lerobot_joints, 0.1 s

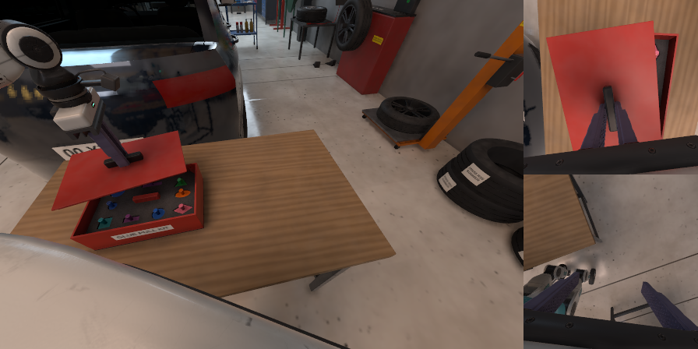R joints -7 114 34 110 -58 104 -148, 337 -380 333, 0 0 -100, 0 -100 0, 128. L joints 99 89 -89 104 92 -100 -33, 367 492 178, 1 0 -100, -76 -66 -1, 18. Torso joints 374. Base. Head 17 49. Camera 145 23 520, 62 19 -76, 30 -96 0
{"right_j1.pos": -7.2, "right_j2.pos": 113.8, "right_j3.pos": 33.5, "right_j4.pos": 109.8, "right_j5.pos": -58.3, "right_j6.pos": 103.7, "right_j7.pos": -147.7, "right_grip.pos": 100, "left_j1.pos": 99.5, "left_j2.pos": 88.9, "left_j3.pos": -89.0, "left_j4.pos": 104.3, "left_j5.pos": 92.4, "left_j6.pos": -99.8, "left_j7.pos": -33.5, "left_grip.pos": 14, "t1.pos": 374.2, "forward.pos": 0.0, "left.pos": 0.0, "turn_left.pos": 0.0, "pan.pos": 17.2, "tilt.pos": 49.3}

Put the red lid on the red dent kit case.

{"right_j1.pos": -7.1, "right_j2.pos": 113.7, "right_j3.pos": 33.5, "right_j4.pos": 109.9, "right_j5.pos": -58.3, "right_j6.pos": 103.8, "right_j7.pos": -147.7, "right_grip.pos": 100, "left_j1.pos": 96.0, "left_j2.pos": 88.6, "left_j3.pos": -90.9, "left_j4.pos": 106.0, "left_j5.pos": 91.6, "left_j6.pos": -94.7, "left_j7.pos": -39.1, "left_grip.pos": 0, "t1.pos": 374.4, "forward.pos": 0.0, "left.pos": 0.0, "turn_left.pos": 0.0, "pan.pos": 17.1, "tilt.pos": 49.3}
